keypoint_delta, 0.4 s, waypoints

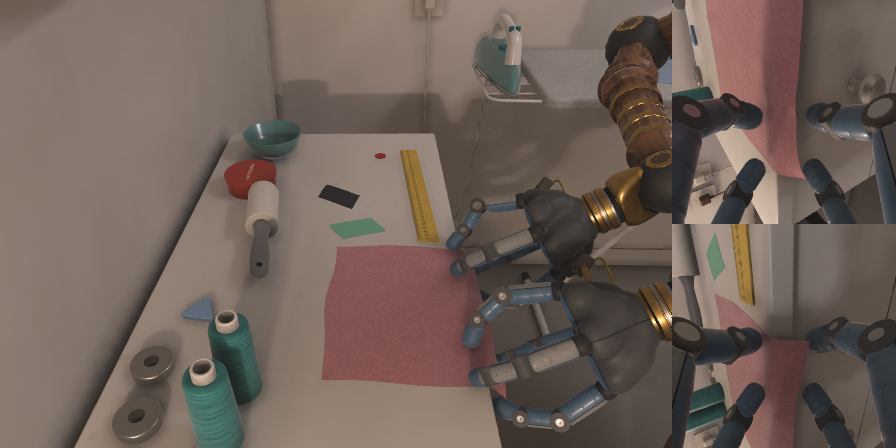R 182 509 601, -84 53 6, 33 60 -73, 60, tips 0 -40 179, 40 0 179, 0 40 179, -40 0 179. L 168 508 410, -85 53 6, 42 60 68, 60, tips 0 40 179, 39 0 179, 0 -39 179, -40 0 179. Camera 504, -2 58 82, 100 3 0

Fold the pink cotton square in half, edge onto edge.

R503494500505509490496492511t500509500i493500500m500493500r509500500 L503494500493491489506509510t500490500i491500500m500509500r507500500
